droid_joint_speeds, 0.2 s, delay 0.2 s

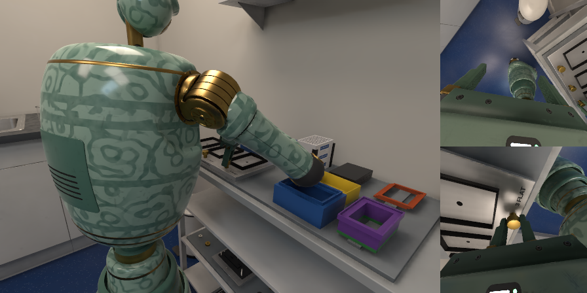R joints 47 39 -47 136 119 -133 -152, 332 -126 62, -4 25 -97, -99 -15 0, 26. L joints 134 75 -109 123 147 -121 106, 380 345 219, 0 0 -100, 29 -96 0, 110. Torso joints 306. Base. Camera -360 -533 400, 80 50 -33, 53 -85 1

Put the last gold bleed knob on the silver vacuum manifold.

[0.07, -0.01, -0.02, -0.01, 0.05, 0.00, 0.03, 0.88, -0.01, 0.00, 0.00, 0.00, -0.01, 0.00, -0.01, 0.00, 0.001, 0.000, 0.000, 0.00]
